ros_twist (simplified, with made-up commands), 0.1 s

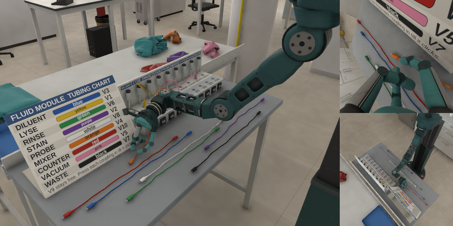R 506 275 927, -9 64 -76, 10 -76 -65, 27, tips 0 30 107, 16 9 152, -15 9 152. Base. Camera -168 782 1625, 59 -60 -54, -72 -69 0

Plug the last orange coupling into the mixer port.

twist: {linear: {x: 0.000, y: -0.002, z: -0.013}, angular: {x: 0.00, y: 0.00, z: 0.00}}
gripper: {position: 0.027}
thumb: {thumb_x: 0.000, thumb_y: 0.000, thumb_z: 0.000}
index: {index_x: 0.000, index_y: 0.000, index_z: 0.000}
middle: {middle_x: 0.000, middle_y: 0.000, middle_z: 0.000}
cmd_vel: {linear: {x: 0.000, y: 0.000}, angular: {z: 0.00}}
